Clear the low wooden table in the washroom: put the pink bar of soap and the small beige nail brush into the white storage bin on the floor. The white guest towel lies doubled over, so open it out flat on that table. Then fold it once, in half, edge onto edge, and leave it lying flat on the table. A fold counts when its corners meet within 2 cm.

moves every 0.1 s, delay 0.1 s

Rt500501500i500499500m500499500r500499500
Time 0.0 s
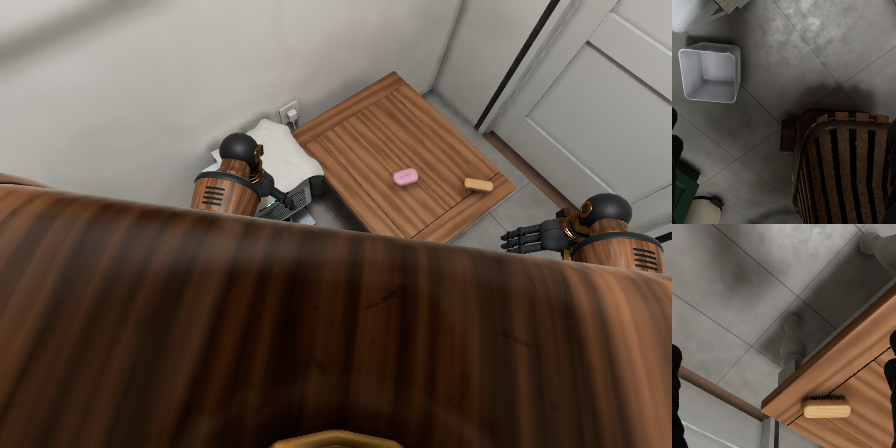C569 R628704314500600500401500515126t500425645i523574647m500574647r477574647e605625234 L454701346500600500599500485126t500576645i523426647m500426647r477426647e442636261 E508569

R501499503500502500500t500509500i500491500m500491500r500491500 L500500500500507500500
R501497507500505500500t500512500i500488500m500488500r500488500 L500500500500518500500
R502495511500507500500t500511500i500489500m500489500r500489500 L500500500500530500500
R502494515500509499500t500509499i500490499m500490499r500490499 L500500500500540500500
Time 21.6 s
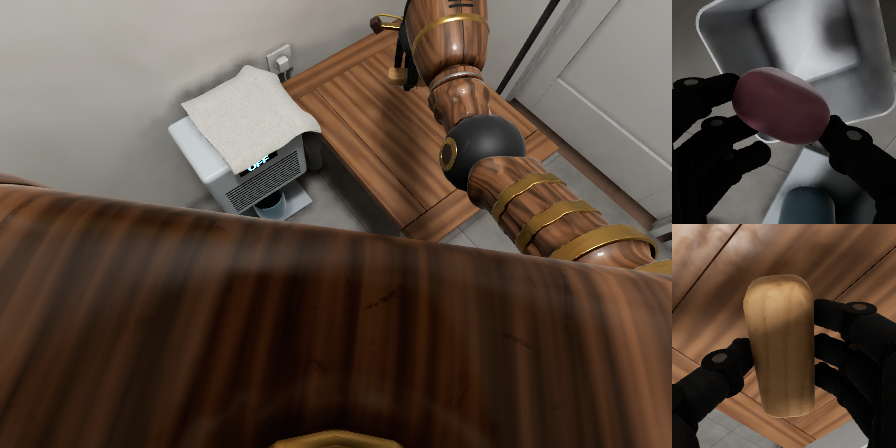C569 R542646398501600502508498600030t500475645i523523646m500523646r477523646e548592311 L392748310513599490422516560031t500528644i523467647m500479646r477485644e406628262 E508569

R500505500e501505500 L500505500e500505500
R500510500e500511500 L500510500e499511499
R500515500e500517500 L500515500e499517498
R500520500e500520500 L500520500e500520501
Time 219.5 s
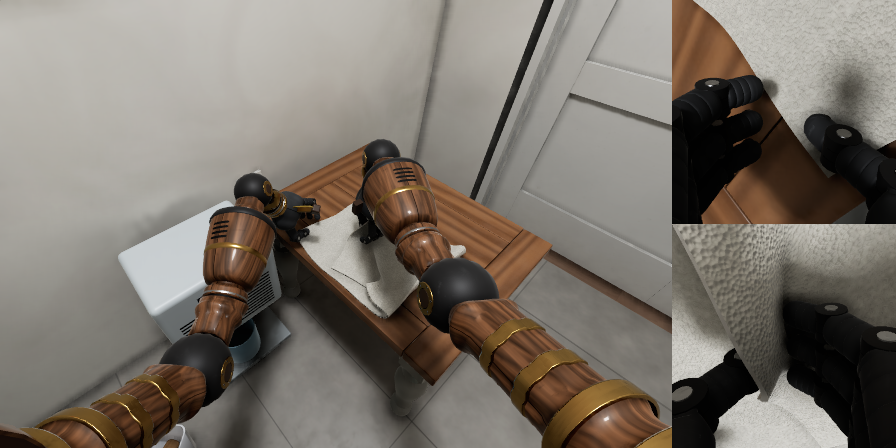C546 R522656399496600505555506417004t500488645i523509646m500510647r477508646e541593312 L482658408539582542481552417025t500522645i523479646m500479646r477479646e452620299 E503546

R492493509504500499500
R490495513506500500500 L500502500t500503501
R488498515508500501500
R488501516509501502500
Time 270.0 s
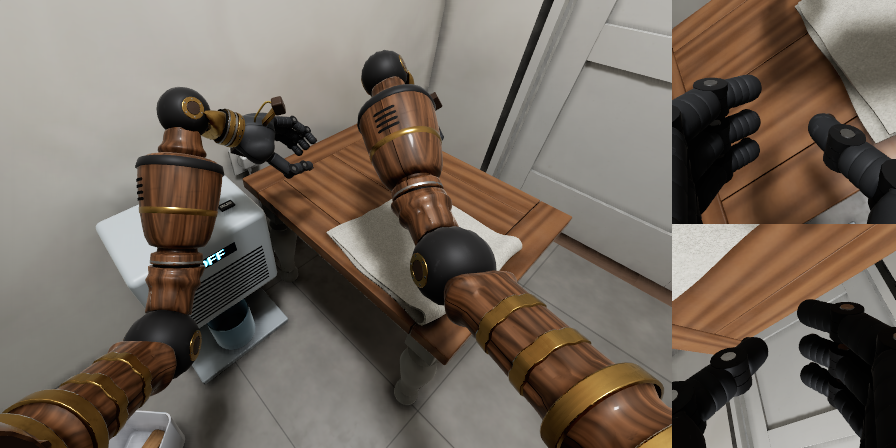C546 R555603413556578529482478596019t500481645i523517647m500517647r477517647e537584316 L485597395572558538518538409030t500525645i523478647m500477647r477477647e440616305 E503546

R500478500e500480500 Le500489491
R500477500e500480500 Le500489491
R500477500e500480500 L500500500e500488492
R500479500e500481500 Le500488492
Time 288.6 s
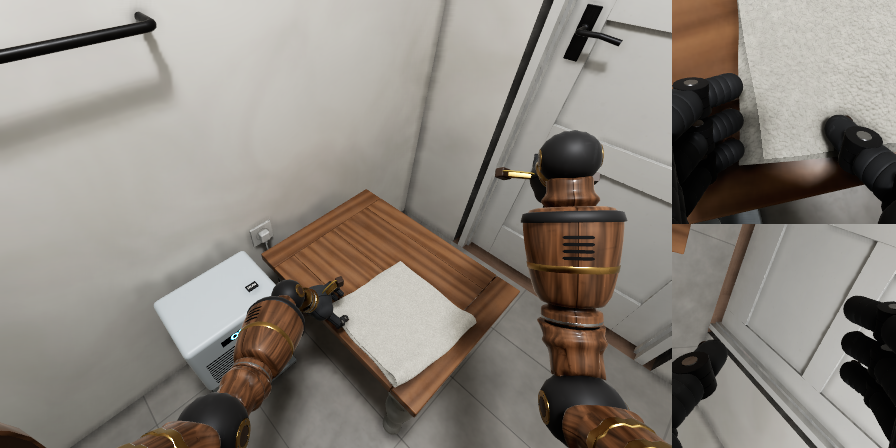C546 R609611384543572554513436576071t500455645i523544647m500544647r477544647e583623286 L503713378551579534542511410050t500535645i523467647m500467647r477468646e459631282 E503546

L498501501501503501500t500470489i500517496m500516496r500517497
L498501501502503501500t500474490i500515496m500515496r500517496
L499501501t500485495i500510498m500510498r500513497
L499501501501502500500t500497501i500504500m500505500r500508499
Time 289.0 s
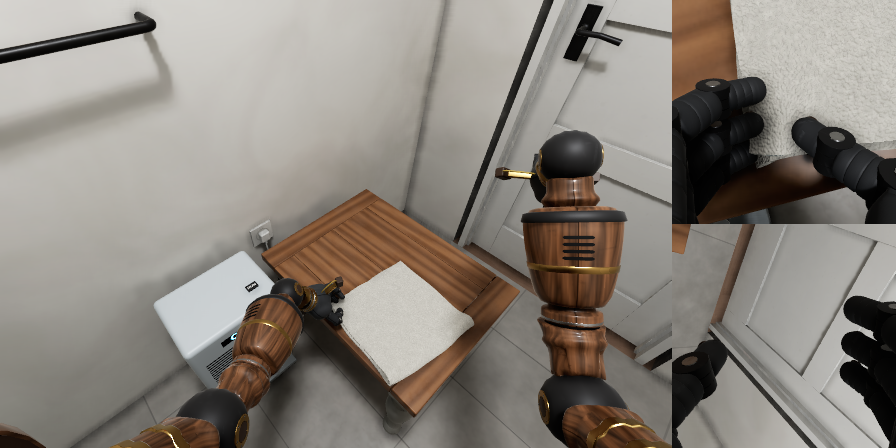C546 R609611384543572554513436576071t500455645i523544647m500544647r477544647e583623286 L503713378551579533539514409016t500514639i523481644m500480644r477478645e459630283 E503546

L499501501501503501500t500503504i500500502m500503501r500503501
L498501501502504501500t500506504i500497502m500501501r500500501
L498501500502505501500t500509505i500495503m500499502r500497502
L498501501502505502500t500512505i500494502m500497502r500495502
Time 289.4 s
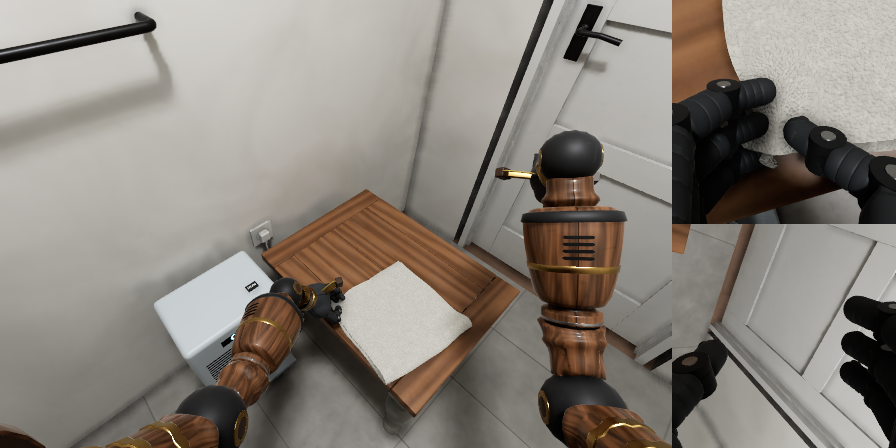C546 R609611384543572554513436576071t500455645i523544647m500544647r477544647e583623286 L502713379551579533535516408008t500509639i523486644m500483644r477485644e458630284 E503546

L499501501502505502500t500508504i500498502m500499502r500498502
L499501501503505501500t500502502m500499501
L498502500503504501500t500494499i500504499m500502499r500503499
L498502501502504501500t500484494i500509497m500508497r500508497
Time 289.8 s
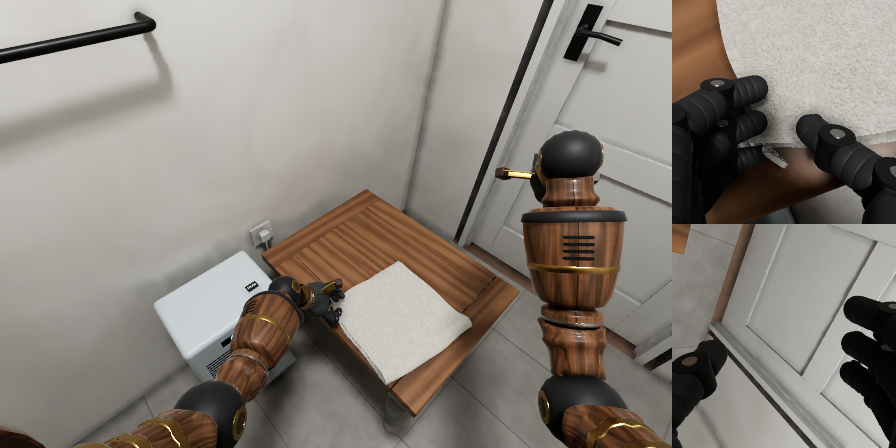C546 R609611384543572554513436576071t500455645i523544647m500544647r477544647e583623286 L502713380552579533527521406017t500517644i523481647m500482647r477482646e458629285 E503546

L498502501502505501500t500477489i500513495m500513495r500513495
Lt500482491m500511496r500511496
Lt500488494i500506498m500509497r500508498
L499501499500500501500t500495499i500500501m500508498r500504500
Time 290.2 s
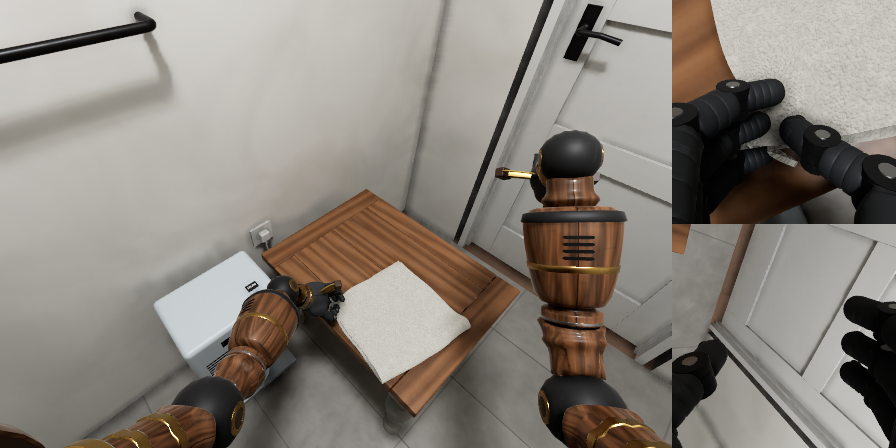C546 R609611384543572554513436576071t500455645i523544647m500544647r477544647e583623286 L501714380553579532521524405004t500507640i523491643m500485645r477488644e457628286 E503546

Lt500488495i500503500m500512497r500508498
L500501500t500483490i500506498m500516495r500511496
Lt500483490r500512495
Lt500486492i500504499m500515495r500510497
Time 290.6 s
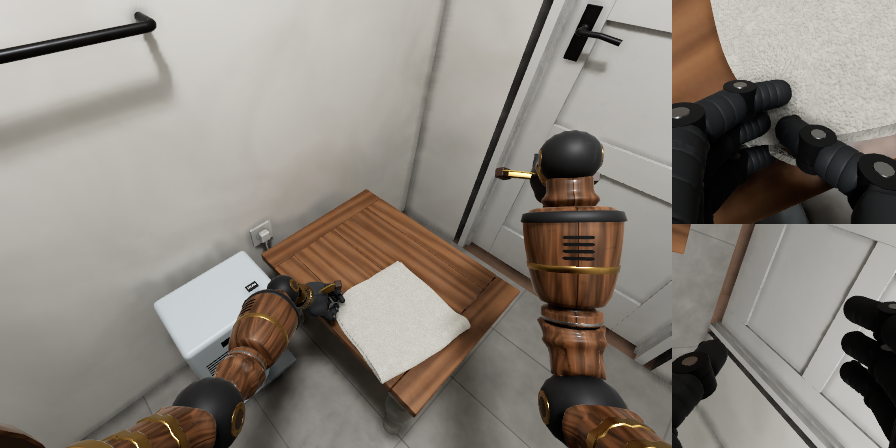C546 R609611384543572554513436576071t500455645i523544647m500544647r477544647e583623286 L501713380552579532521524405002t500504640i523496642m500484646r477490645e457629286 E503546

Lt500489494i500500501m500514495r500509497
Lt500491496i500498502m500513496r500507498
Lt500492497i500497502m500512497r500506498
L499501500t500494498i500497502m500511497r500505499
L498501502t500501501i500494503m500508498r500502500
L497501503t500511503i500489503m500501499r500495501
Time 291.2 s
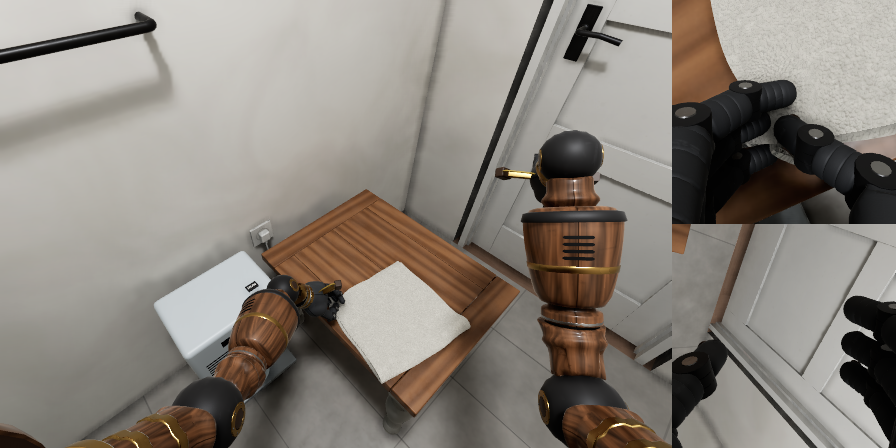C546 R609611384543572554513436576071t500455645i523544647m500544647r477544647e583623286 L501713380552579532521524405001t500503641i523497643m500484647r477490645e457629286 E503546

L497500504t500514504i500488503m500500499r500493501
L497500503t500517504i500489502m500497500r500490501
L497500502t500517503m500496500r500492500
L497499502t500517502i500494500m500495500r500494500
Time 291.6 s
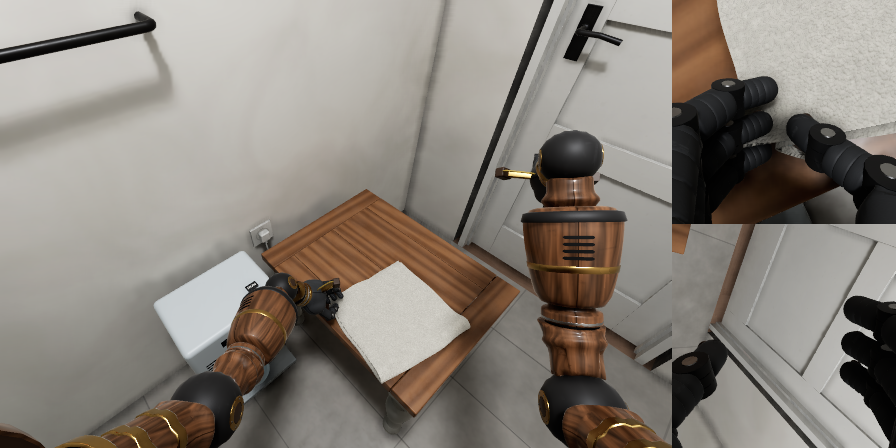C546 R609611384543573554513436576071t500455645i523544647m500544647r477544647e583623286 L500713382552579532521524405010t500513643i523486646m500485646r477485647e457628288 E503546

L498499502t500515502m500496500r500497500
L498500502t500514501i500495500m500495500r500497500
L498500502t500512501
L498500502t500512500i500495500m500495500r500496500
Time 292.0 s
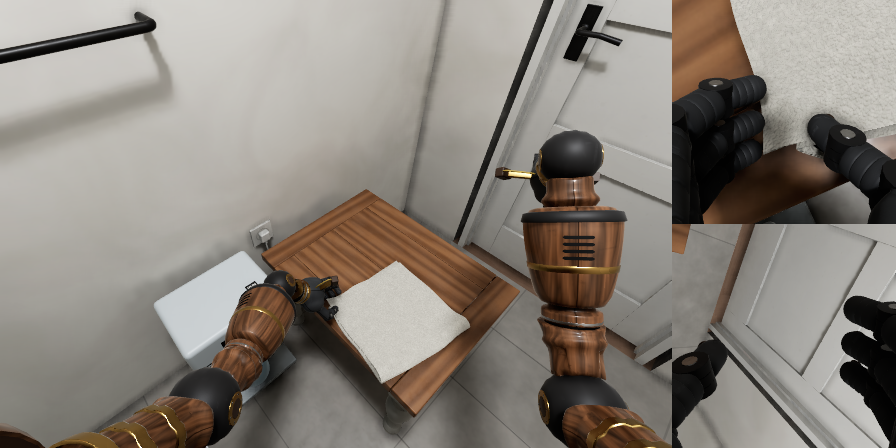C546 R609611384543572554513436576071t500455645i523544647m500544647r477544647e583623286 L499712383552579532521524405028t500525645i523480647m500480646r477479647e456627289 E503546

L498501501
L498501501t500510500i500495500m500495500r500495500
L498500501
L497500501t500509500i500495500m500495500r500495500
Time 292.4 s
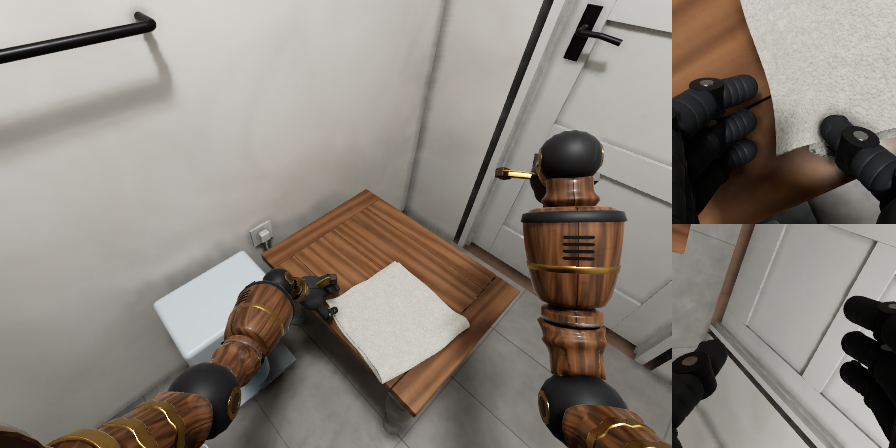C546 R609611384543572554513436576071t500455645i523544647m500544647r477544647e583623286 L498712384552579532521524405041t500533644i523475647m500475647r477475647e455626291 E503546

L497500502t500507501
L497497503t500507501i500495500m500496500r500495500
L496490503t500505501i500497500m500497500
L495482504t500505500i500496500m500496500r500496500
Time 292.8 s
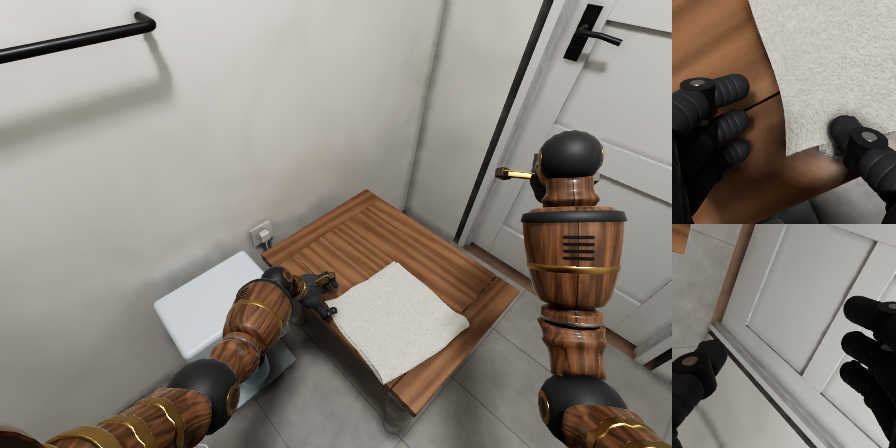C546 R609611384543572554513436576071t500455645i523544647m500544647r477544647e583623286 L497711385552579532521524405051t500539645i523470647m500470647r477470647e455626291 E503546

L495475505t500499500r500497500
L494471506t500497500i500496500m500496500r500496500
L492470506t500495500
L492477504
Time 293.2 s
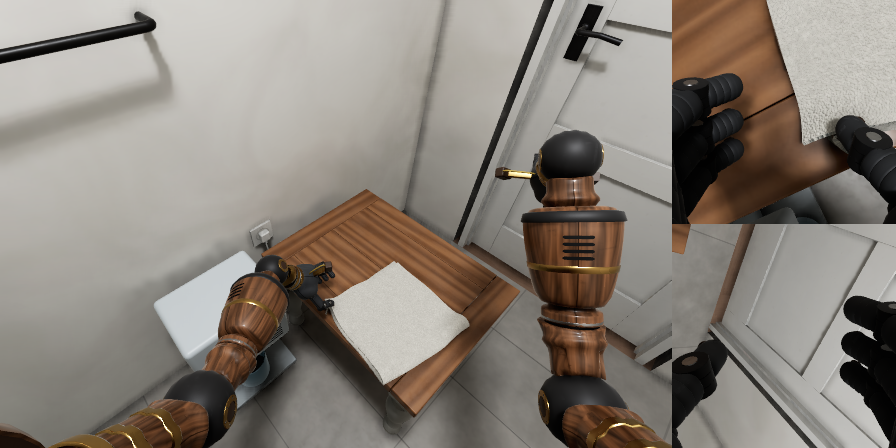C546 R609611384543573554513436576071t500455645i523544647m500544647r477544647e583623286 L495703387552579532521524405058t500542645i523467647m500467647r477467647e454628288 E503546

L496489501
hold
hold
hold
hold
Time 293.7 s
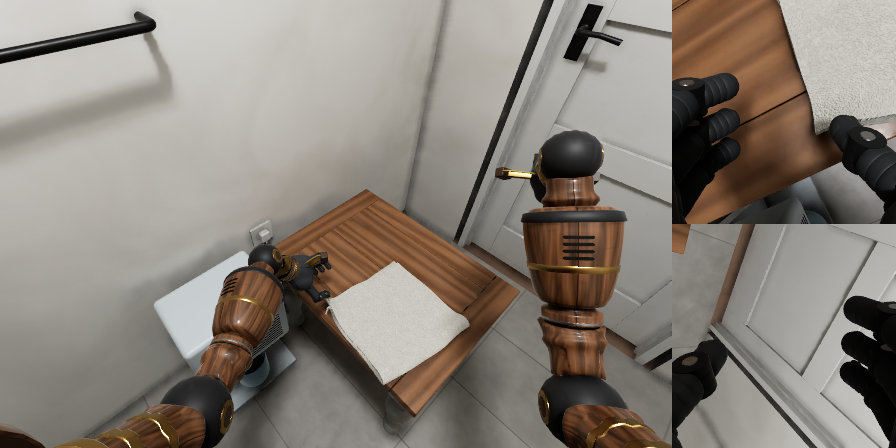C546 R609611384543573554513436576071t500455645i523544647m500544647r477544647e583623286 L492695388552579532521524405056t500538645i523465647m500465646r477464647e453629287 E503546

R495507500499498501500
R490514501497495501500
R487519501496494502500
R486521501496493502500
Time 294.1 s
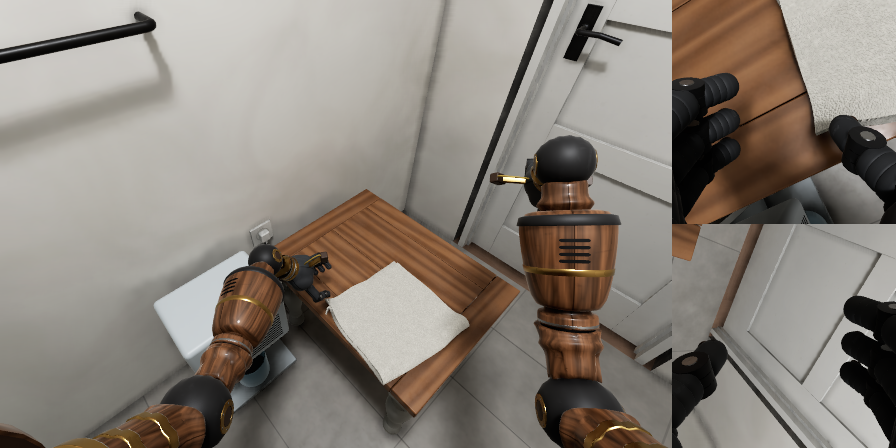C546 R606615384540574554510438578071t500455645i523544647m500544647r477544647e582624285 L493695388552579532521524405056t500538645i523465647m500465646r477464647e453629287 E503546

R485524500496492502500 L500500500
R483526500496492503500
R481527499496492504500
R480529498496491504500
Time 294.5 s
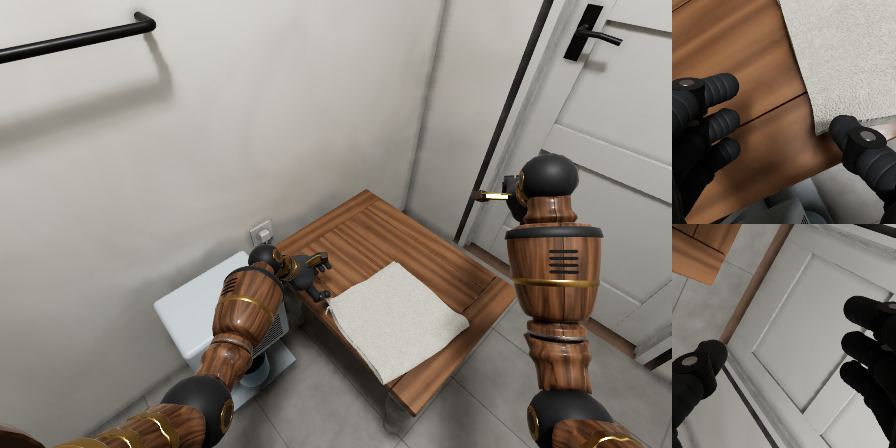C546 R600624384532579553504443582071t500455645i523544647m500544647r477544647e579626282 L493696388552579532521524405056t500538645i523465647m500465646r477464647e453629287 E503546

R479530497496491504500
R478532495495490505500
R476533494496490505500
R475533493496490505500
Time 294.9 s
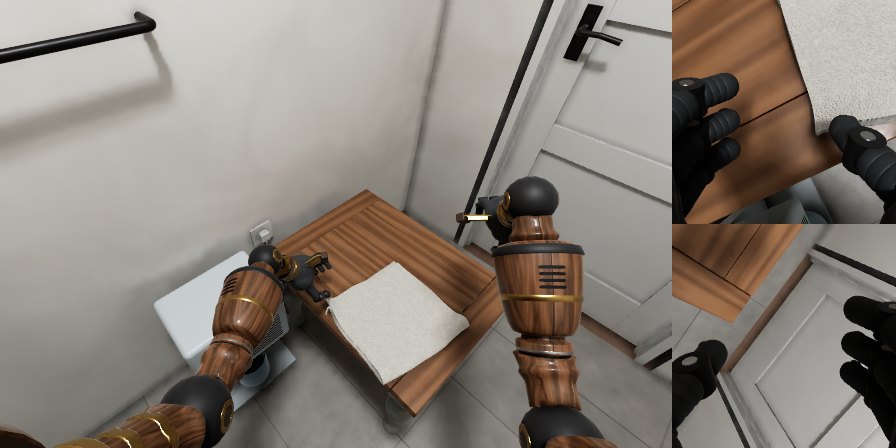C546 R589640383518584551494450586071t500455645i523544647m500544647r477544647e576630278 L493696388552579532521524405056t500538645i523465647m500465646r477464647e453629287 E503546

R474533492496491506500
R474533491496491506500
R473534488496491506500
R472533487497491507500
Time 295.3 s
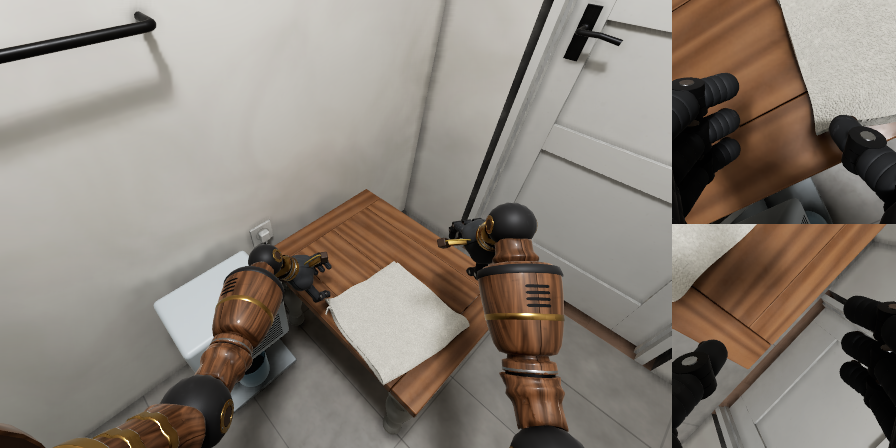C546 R579653379506588547487454588071t500455645i523544647m500544647r477544647e572634272 L493696388552579532521524405056t500538645i523465647m500465646r477464647e453629287 E503546

R472533486497491507500
R473532486497491507500
R473531485498492507500
R472529484498493507500
